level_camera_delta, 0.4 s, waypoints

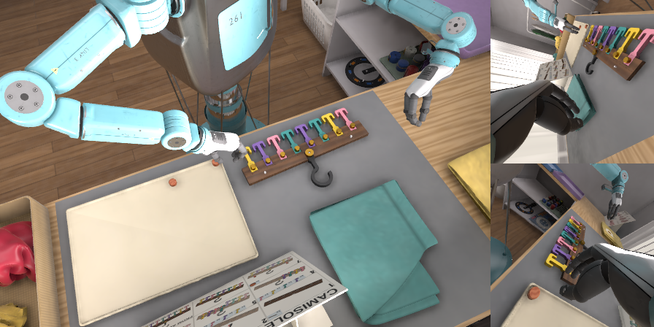R -85 804 473, 0 100 0, 97 0 23, 25, tips 15 27 125, 24 67 126, 6 67 125. L 422 734 538, 18 86 -48, 86 11 51, 10, tips 15 -34 124, 21 -59 125, 4 -59 125. Base. Camera 880, -4 87 49, 100 5 0

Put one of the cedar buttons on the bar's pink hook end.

R478507511500449500501t500501500i500500500m500501500 L500500500500500500501t500500500i500500500m500500500
